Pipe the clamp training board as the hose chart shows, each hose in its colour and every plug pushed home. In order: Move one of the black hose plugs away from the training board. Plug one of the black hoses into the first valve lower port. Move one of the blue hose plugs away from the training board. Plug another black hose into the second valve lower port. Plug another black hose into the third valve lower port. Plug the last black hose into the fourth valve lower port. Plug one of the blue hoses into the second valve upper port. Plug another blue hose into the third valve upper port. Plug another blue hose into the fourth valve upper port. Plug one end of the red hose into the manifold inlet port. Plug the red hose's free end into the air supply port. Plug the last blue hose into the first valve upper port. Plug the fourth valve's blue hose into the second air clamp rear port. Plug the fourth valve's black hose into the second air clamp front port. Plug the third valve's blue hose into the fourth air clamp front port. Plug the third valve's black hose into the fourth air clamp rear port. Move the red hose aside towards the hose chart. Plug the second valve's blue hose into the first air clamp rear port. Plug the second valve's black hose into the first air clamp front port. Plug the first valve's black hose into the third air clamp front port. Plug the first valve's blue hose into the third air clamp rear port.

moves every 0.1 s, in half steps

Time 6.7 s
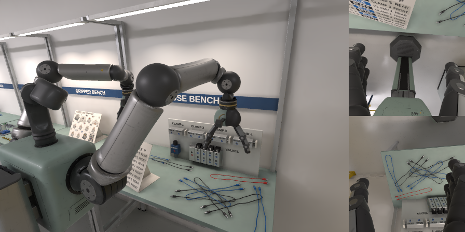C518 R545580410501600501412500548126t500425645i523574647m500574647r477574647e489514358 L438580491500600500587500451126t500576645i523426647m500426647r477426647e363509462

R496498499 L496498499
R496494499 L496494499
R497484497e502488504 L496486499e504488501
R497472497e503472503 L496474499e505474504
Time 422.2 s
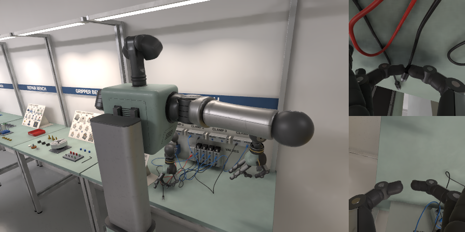C518 R588641442501600509401500516011t500485628i523603629m500514630r477603629e576549367 L483691497491597476599505485005t500512628i523413640m500489630r477421645e440590559

L497498499i500507504r500502501
Li500507504r500501500
L499492498
L499480498
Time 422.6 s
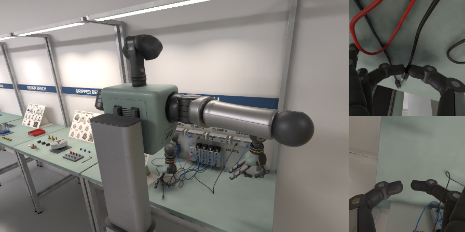C518 R588641442501600509401500516011t500485628i523603629m500514630r477603629e576549367 L483690497491597475599505484005t500512628i523419644m500490630r477423645e440590559

L498466501500496500500i500503501
L498458508500490500500
L502456515498480501500
L504460523499472503500
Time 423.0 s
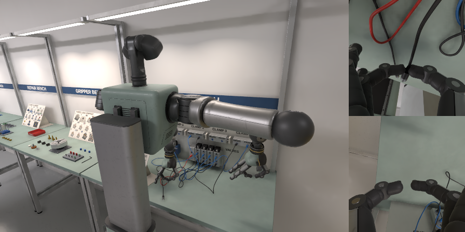C518 R588641442501600509401500516011t500485628i523603629m500514630r477603629e576549367 L484681500493596474600506496004t500512628i523422645m500490630r477423645e438585562

L504464528499466503500
L505470529499464503500
L505472529499464503500e472480515
L504474528498464501500
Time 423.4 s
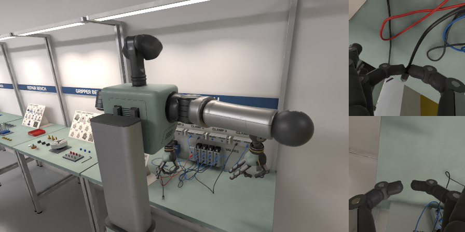C518 R588641442501600509401500516011t500485628i523603629m500514630r477603629e576548367 L485675505498596473598508519004t500512628i523422645m500490630r477423645e431581566

L505476529498464501500
L505478529498464501500
L505476529498464501500
L505474529498464501500
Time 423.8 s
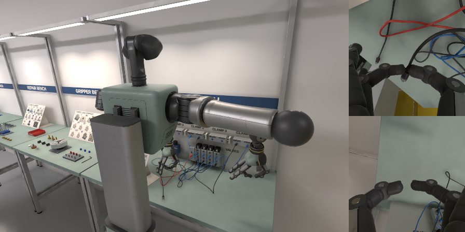C518 R588641442501600509401500516011t500485628i523603629m500514630r477603629e576548367 L487669513506596471587509549004t500512628i523422645m500490630r477423645e423579568

L507472528500464500500
L507472528500464500500
L506472531498464501500
L508470532498464501500
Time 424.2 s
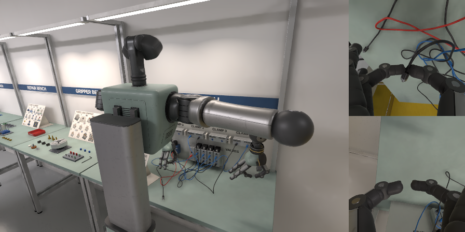C518 R588641442501600509401500516011t500485628i523603629m500514630r477603629e576548367 L489663520513595473570510571004t500512628i523422645m500490630r477423645e417576570

L508466532500464500500
L508464532500464500500
L510464531500464500500
L510464531500464500500
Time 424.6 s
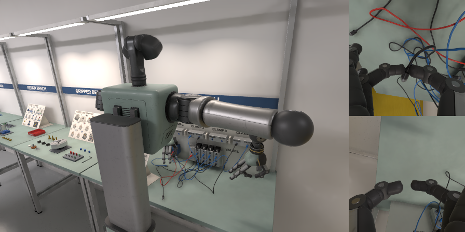C518 R588641442501600509401500516011t500485628i523603629m500514630r477603629e576548367 L492656527520595478548510587004t500512628i523422645m500490630r477423645e412573571

L508462532500464500500
L507464533498464501500e491476505
L508468530498464501500
L507470528498464501500
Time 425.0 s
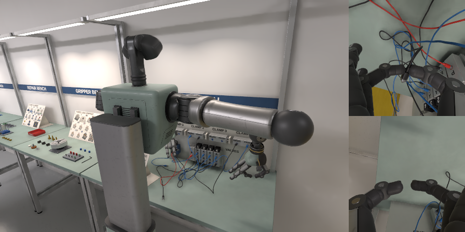C518 R588641442501600509401500516011t500485628i523603629m500514630r477603629e576548367 L495648534525595483522512597004t500512629i523422645m500490630r477423645e409569572

L504472528498464501500
L501476527498464501500
L498478526498466501500t500495498m500506497
L500478525497464499500t500495498m500506497r500499500
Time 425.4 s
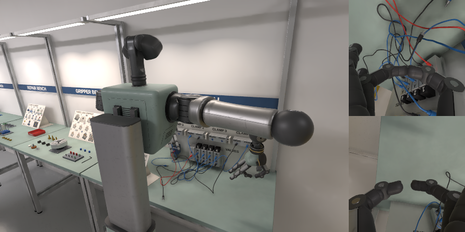C518 R588641442501600509401500516011t500485628i523603629m500514630r477603629e576548367 L495644540528595487498514599000t500509627i523422645m500495628r477423645e407567572

L499482523496466500500t500501502i500475484m500498503r500474484
L497490515498478501500t500498502m500501503
Lt500499500i500481487m500502500r500481487
Lt500493496i500499499m500511493r500498499
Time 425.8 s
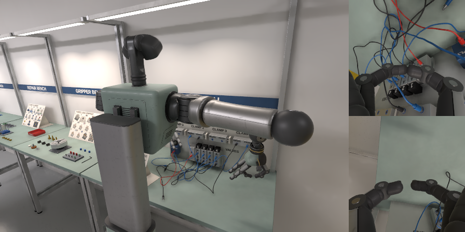C518 R588641442501600509401500516011t500485628i523603629m500514630r477603629e576548367 L496641543529595491482515597000t500509629i523399631m500494630r477399630e406566572

L497498499500500500500t500490493i500505504m500516489r500506505
Lt500494497i500506505m500509495
Lt500499499i500506505m500502499r500507505
Lt500501500i500506505m500500499r500506504
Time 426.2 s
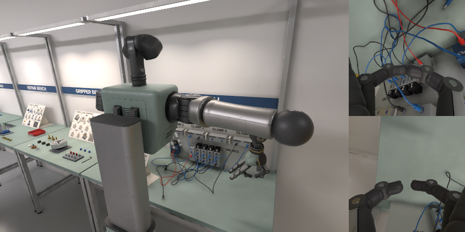C518 R588641442501600509401500516011t500485628i523603629m500514630r477603629e576548367 L496641543529595490482515597000t500508628i523405635m500495630r477406636e406566572

Li500503502m500500499r500503502
Li500499499m500501499r500502501
hold
Li500499499
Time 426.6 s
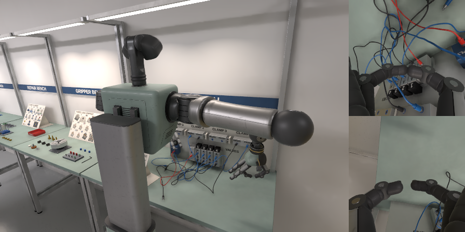C518 R588641442501600509401500516011t500485628i523603629m500514630r477603629e576548367 L496641543529595490482515597000t500509628i523406637m500494630r477410639e406566572

L488506495500498500500t500501500i500499499m500499500r500498499
L474516489501496502500t500505500i500495496m500494500r500493495
L459528484501494502500t500510501i500491493m500489501r500489492
L447538479501492502500i500492493m500489501r500490492
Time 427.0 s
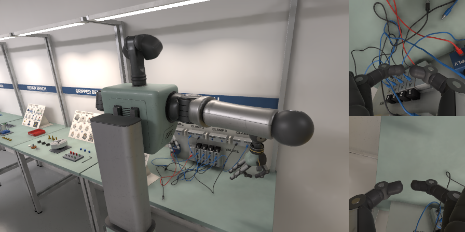C518 R588641442501600509401500516011t500485628i523603629m500514630r477603629e576548367 L490646541528596492478515596010t500515629i523400632m500487630r477402633e402568572

L442556482500490504500
L446572489500488504500
L457586496500486504500t500501500i500496496m500499500r500498498
L468594504500488504500i500496496
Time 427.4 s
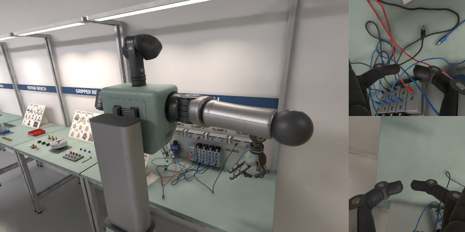C518 R588641442501600509401500516011t500485628i523603629m500514630r477603629e576548367 L480663539526596494468514594020t500519629i523401632m500482631r477399631e394576568

L477590508500490504500
L484578509499494503500e493530488
L490564506500496500500e497522490
L494546506
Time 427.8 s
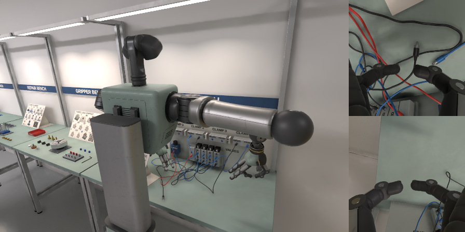C518 R588641442501600509401500516011t500485628i523603629m500514630r477603629e576548367 L477678541524597495464514592020t500519629i523401633m500482631r477399631e393583565

L497526502i500496496
L498508501
hold
Li500496496
hold
L498506501
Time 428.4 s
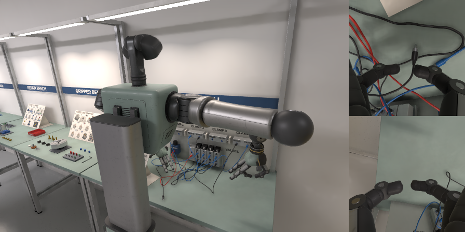C518 R588641442501600509401500516011t500485628i523603629m500514630r477603629e576548367 L477682542524597495464514592020t500519629i523402633m500482631r477399631e392585564

L503516505500498500500i500496496
L507526508
L508532510500496500500
L505534509
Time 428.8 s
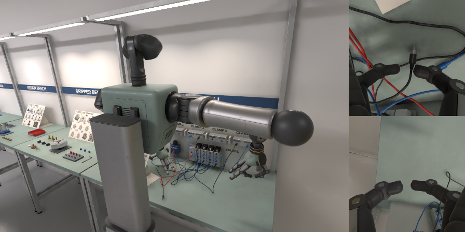C518 R588641442501600509401500516011t500485628i523603629m500514630r477603629e576548367 L479687543524597495462514592020t500519629i523402633m500482631r477399631e394588563

L503534505500498500500i500496496
L499528503
L498522501
L497516499
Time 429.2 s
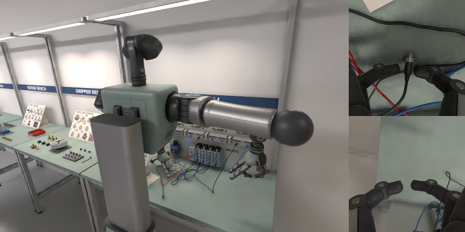C518 R588641442501600509401500516011t500485628i523603629m500514630r477603629e576548367 L480694545524597496461514591020t500519629i523402633m500482631r477399631e396591562

L497512499i500496496
L497508499
Li500495496m500501500r500498498
Lt500497501m500504500
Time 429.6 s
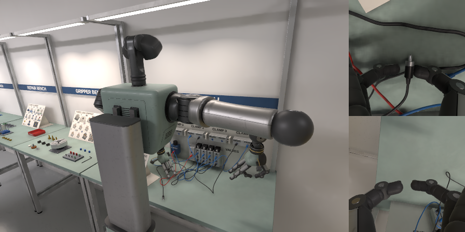C518 R588641442501600509401500516011t500485628i523603629m500514630r477603629e576548367 L480695545524597496461513591019t500518628i523402633m500482631r477399631e396591562

Lt500496501m500505500
Lm500505500r500498498
Lt500502501m500505500
Lm500505500
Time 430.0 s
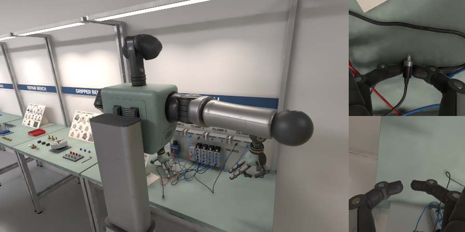C518 R588641442501600509401500516011t500485628i523603629m500514630r477603629e576548367 L480695545524597497461513591011t500516628i523398630m500488631r477400631e396591562

Lm500505500
Lm500505500
Lm500505500
Lm500505500
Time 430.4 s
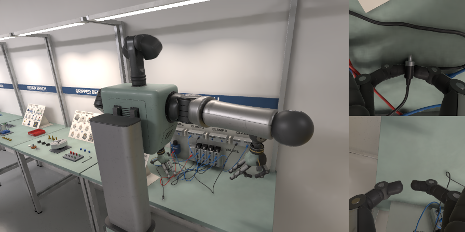C518 R588641442501600509401500516011t500485628i523603629m500514630r477603629e576548367 L480695545524597496461513591007t500518627i523398630m500493631r477400631e396591562

Lm500505500
Lt500500501m500503499
Lt500494499i500501500m500508494r500499499
Lt500498502i500499499m500502500r500498498
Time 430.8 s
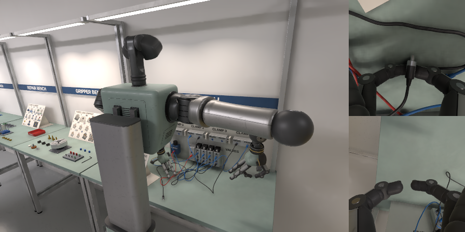C518 R588641442501600509401500516011t500485628i523603629m500514630r477603629e576548367 L480695545524597496461513591002t500517627i523398630m500498631r477400631e396591562

Lt500495502m500501501
Lt500495502m500500502r500497497
hold
Lt500496499i500499499m500507496r500498498
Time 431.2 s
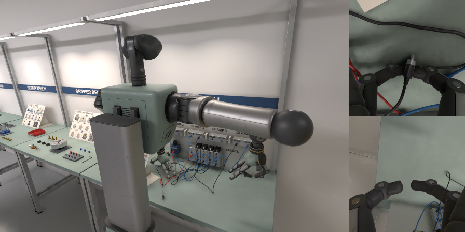C518 R588641442501600509401500516011t500485628i523603629m500514630r477603629e576548367 L480695545524597496461513591000t500513628i523399631m500499631r477401632e396591562

Lt500492496i500502502m500515490r500501500
Lt500488493i500505504m500520484r500504503
Li500507506m500518485r500505504
Li500507505r500504503
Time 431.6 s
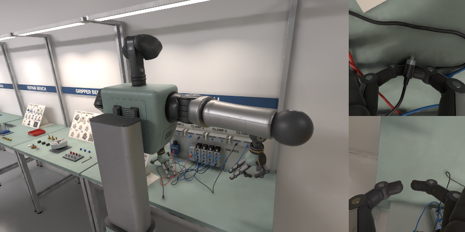C518 R588641442501600509401500516011t500485628i523603629m500514630r477603629e576548367 L480695545524597496461513591000t500512627i523404635m500501630r477407637e396591562

Li500507505r500503502
Li500506504
Li500506504
Li500505503r500499499
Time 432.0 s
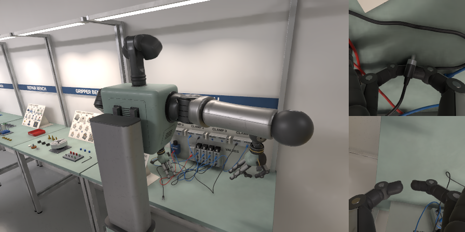C518 R588641442501600509401500516011t500485628i523603629m500514630r477603629e576548367 L480695545524597496461513591000t500512627i523411640m500501630r477413641e396591562

hold
Li500503502
Lt500490495i500501500m500515488r500495497
L498500497t500496498i500494496m500503495r500488492
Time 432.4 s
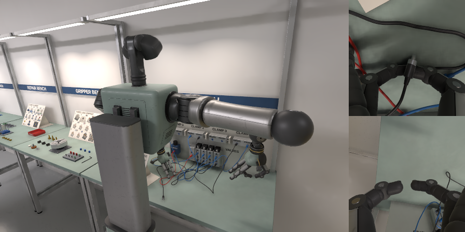C518 R588641442501600509401500516011t500485628i523603629m500514630r477603629e576548367 L480695545524597496461514591000t500512627i523413641m500501630r477413642e396591562

L498498497t500503501i500492494m500489500r500484488
Lt500505502i500486489m500484501
L500494500501502497500t500507502r500493494
L501484502505504493500r500496496
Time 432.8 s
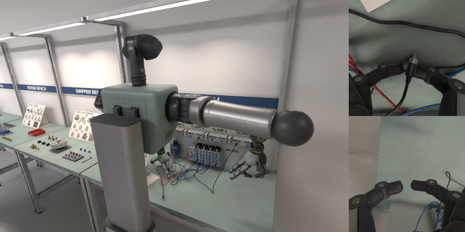C518 R588641442501600509401500516011t500485628i523603629m500514630r477603629e576548367 L480694545525597496462513592012t500516628i523400631m500486631r477401632e396591562

L505476504509508491500t500505501r500496496
L509472504509514488500t500501501r500496496
L508478502508512489500r500496496
Lt500499500i500499500
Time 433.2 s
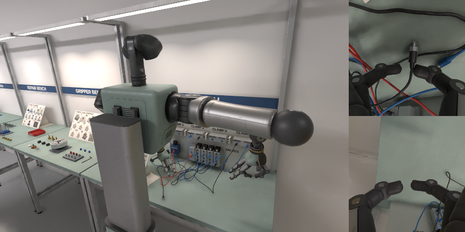C518 R588641442501600509401500516011t500485628i523603629m500514630r477603629e576548367 L482689545532595500470510595017t500519629i523398629m500484631r477402633e392589562

hold
hold
Lr500496496
hold
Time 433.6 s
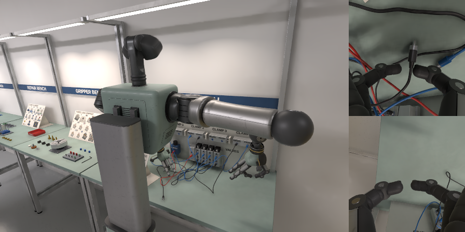C518 R588641442501600509401500516011t500485628i523603629m500514630r477603629e576548367 L482689545532595500470510595016t500518629i523397629m500484631r477402633e392589562

L497498499
L499496503
L500494509r500496496
L499494507
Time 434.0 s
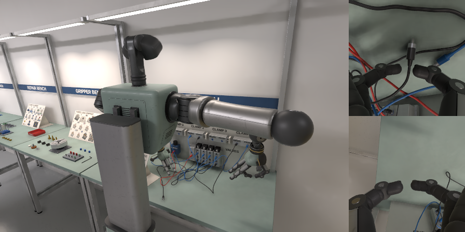C518 R588641442501600509401500516011t500485628i523603629m500514630r477603629e576548367 L482688547532595500470510595016t500518629i523397629m500484631r477402633e392589562

hold
hold
Lt500499500m500502500r500495496
Lt500495500m500505500
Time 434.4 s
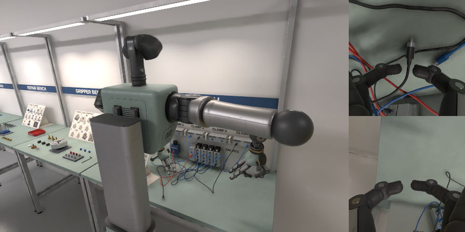C518 R588641442501600509401500516011t500485628i523603629m500514630r477603629e576548367 L482688547532595500470510595015t500518629i523397629m500485631r477401633e392588562

Lm500505500
Lt500495500m500506500
Lt500496500m500506500
Lt500496500m500506500
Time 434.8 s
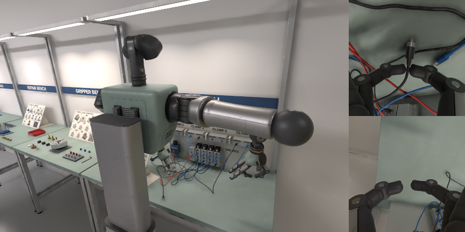C518 R588641442501600509401500516011t500485628i523603629m500514630r477603629e576548367 L482688547532595500470510595003t500512629i523397629m500492631r477398630e392589562

Lt500496500
Lt500496499m500506499
Lt500495499m500506499
Lt500498498m500504497
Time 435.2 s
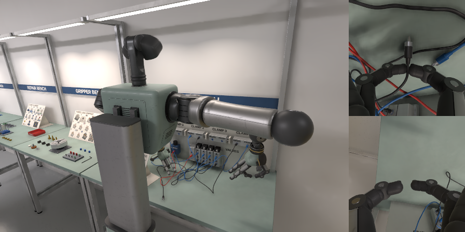C518 R588641442501600509401500516011t500485628i523603629m500514630r477603629e576548367 L482688547532595500470510595000t500511630i523397629m500493633r477398630e392589562

Lt500492495i500503503m500512492r500501501
Lt500488491i500506505m500519486r500504504
Lt500486490i500506505m500521484r500507506
Lt500487491i500506505m500521485r500507506
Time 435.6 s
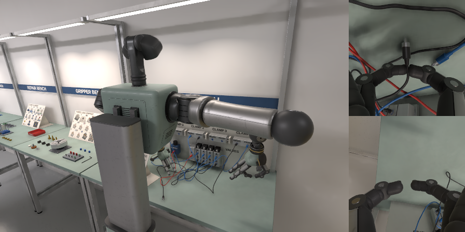C518 R588641442501600509401500516011t500485628i523603629m500514630r477603629e576548367 L482688547532595500470510595000t500510628i523403634m500494630r477403634e392589562

Lt500487492i500506505r500507505
Li500506505r500506504
Li500506504r500505503
Li500504503r500506504
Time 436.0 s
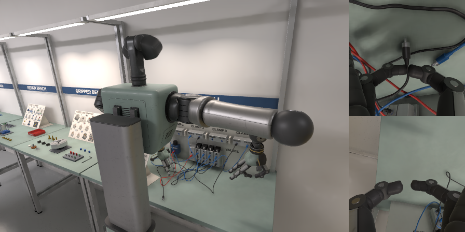C518 R588641442501600509401500516011t500485628i523603629m500514630r477603629e576548367 L482688547532595500470510595000t500510628i523409639m500494630r477410639e392589562

L500488496498500501500i500503502r500506504
L500476491496500505500i500503502r500506503
L502464483493498508500i500501501r500502501
L506458474492496511500i500501500r500501500e536482516
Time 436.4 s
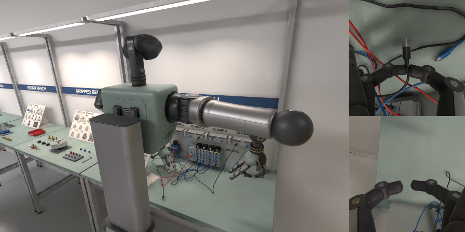C518 R588641442501600509401500516011t500485628i523603629m500514630r477603629e576548367 L483683544528596497469513594000t500510628i523411640m500494630r477416643e394587564

L506460458494492515500r500503501
L509468442494488517500i500499500
L511478432495488519500r500504502
L510484428496488518500r500503501
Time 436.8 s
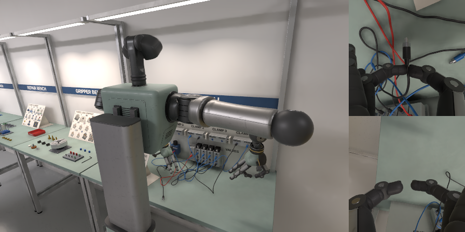C518 R588641442501600509401500516011t500485628i523603629m500514630r477603629e576548367 L485677531516599494460512591000t500510628i523413641m500494630r477420644e407586566

L509490426497486515500i500499499r500503501e584510495
L511494425495486516500i500502501e594496496
L513498424495486516500i500504502e603482496
L514502426494486515500i500504502e604474490
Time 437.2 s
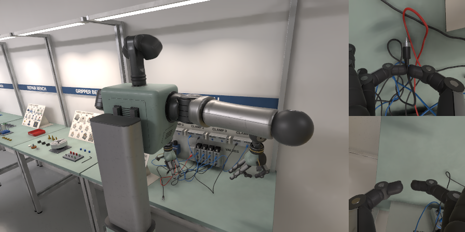C518 R588641442501600509401500516011t500485628i523603629m500514630r477603629e576548367 L488676514505600492449509585000t500510628i523415642m500494630r477423645e427586565

L515508428494488515500i500504502e600478483
L515514428494488515500i500504502e597484474
L516520430493488516500i500504502e583502463
L517524431492490514500e565520457
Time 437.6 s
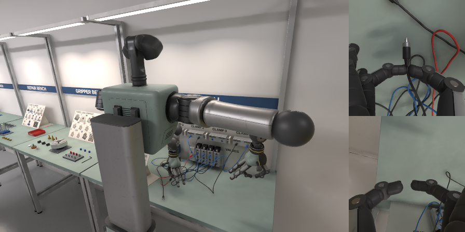C518 R588641442501600509401500516011t500485628i523603629m500514630r477603629e576548367 L491679501496599488441507581000t500510628i523419644m500494630r477423645e447583559

L517530431493490513500i500503501
L517532436493490513500
L516538446493492508500i500502501
L512542459496496505500
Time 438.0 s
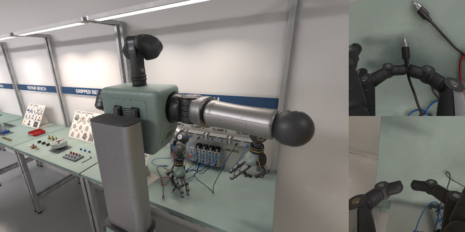C518 R588641442501600509401500516011t500485628i523603629m500514630r477603629e576548367 L495689486487598482435505576000t500510628i523422645m500494630r477423645e457591549

L504538475499498503500
L499532489m500520486
L497520495t500491494i500496498m500516489r500495498
L496510500500500500500t500498498i500487493m500504496r500492496
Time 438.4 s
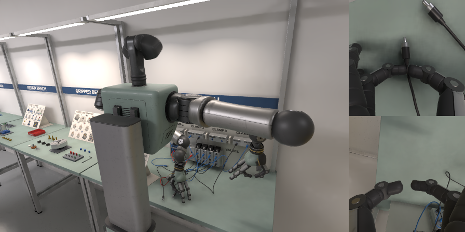C518 R588641442502600509401500516011t500485628i523603629m500514630r477603629e576548368 L496693484488597481434507575000t500510628i523420644m500494630r477418643e458595545

Lt500504500i500483490m500494500r500487493
Lt500505500i500486491m500492500r500488493
Lt500506501i500488491m500492501r500491494
Lt500504501i500490492m500495501r500487489
